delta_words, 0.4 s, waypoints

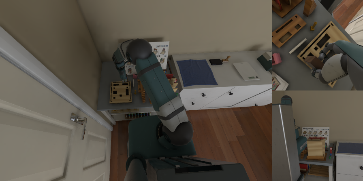R -105 764 572, -4 82 56, 9 57 -82, 13, tips 16 44 120, 23 72 100, 5 74 105. Base. Head -3 61. Camera 1651, 0 88 48, 100 0 0

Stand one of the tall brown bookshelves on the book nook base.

R left 2 down 14 near 20 tipaway 0 close 13t501510496i500499499m500499500 B500500500 E500500
